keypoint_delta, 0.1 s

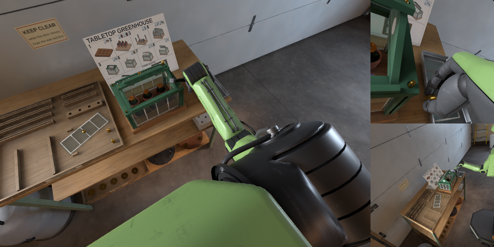R 25 616 532, 0 100 0, 4 0 100, 8, tips 15 34 124, 23 56 125, 6 59 125, -10 40 61. Base. Camera 756, 0 87 49, 100 0 0

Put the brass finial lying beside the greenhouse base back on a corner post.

R488452498501501507500501490t500508497i500497499m500495498r500501498
